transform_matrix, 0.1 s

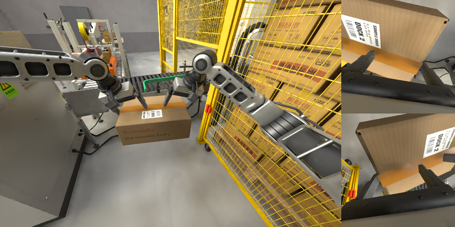R 536 -98 182, 29 33 -90, -9 95 31, 97. L 537 97 177, 29 -27 -92, 8 96 -26, 110. Base. Head -8 38. Camera 125 -12 458, 78 -11 -61, -14 -99 0
right matrix: -0.952 -0.095 0.290 0.536 0.006 0.945 0.327 -0.098 -0.305 0.313 -0.900 0.182; gripper: 0.097
left matrix: -0.953 0.076 0.294 0.537 -0.005 0.964 -0.266 0.097 -0.304 -0.255 -0.918 0.177; gripper: 0.110
base: 0.000 0.000 0.000
head: -0.140 0.662

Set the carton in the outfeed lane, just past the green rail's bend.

right matrix: -0.951 -0.109 0.289 0.535 0.000 0.934 0.356 -0.090 -0.309 0.339 -0.889 0.184; gripper: 0.094
left matrix: -0.951 0.091 0.296 0.537 0.000 0.956 -0.293 0.089 -0.309 -0.279 -0.909 0.179
base: 0.053 0.000 0.000
